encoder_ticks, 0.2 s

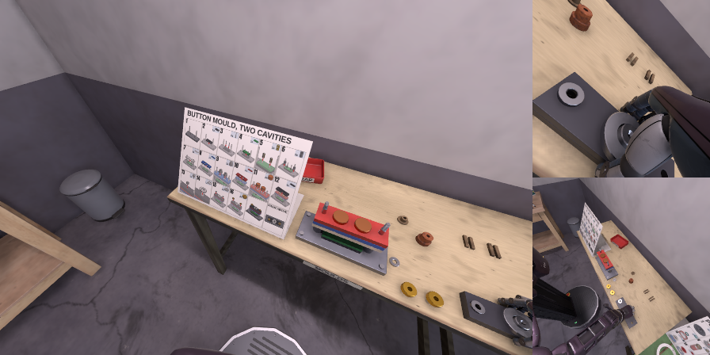R joints 94 89 -126 100 -114 23 -154, 419 -439 15, 0 0 -100, 100 1 0, 61, tips 13 5 105, 18 85 105, 3 73 105, -10 73 102, -23 71 92. Torso joints 675. Base. Camera 123 31 557, 63 30 -72, 43 -90 0
3122,3064,614,3184,754,2311,291,61,13,5,105,18,85,105,3,73,105,-10,73,102,-23,71,92,675,0,0,2048

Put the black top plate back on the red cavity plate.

3122,3063,614,3183,756,2311,291,38,16,43,96,17,65,108,3,61,103,-10,74,102,-23,76,91,675,0,0,2048
